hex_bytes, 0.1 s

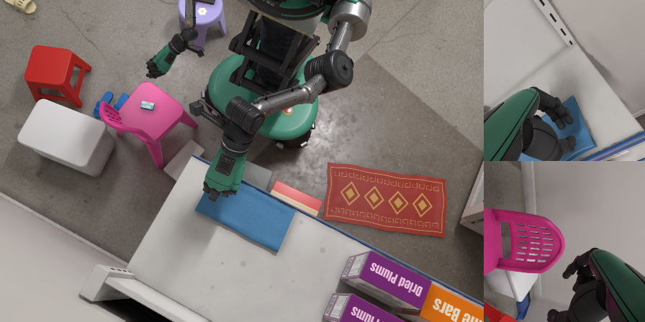R -333 1612 854, -77 61 17, -22 1 -98, 34, tips 15 13 125, 15 80 126, 7 43 74, -10 40 66, -21 39 60. L -37 1019 242, -1 100 -2, 41 2 91, 16, tips 15 -32 124, 24 -62 125, 6 -62 125, -10 -40 66, -21 -39 59. Camera 2189, 2 96 28, 100 -2 0

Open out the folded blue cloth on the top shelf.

800800800800800800A5A8008008008008008008008008008008008008008008007FF805825800800800D66800800800800800800800800800800800800800800800
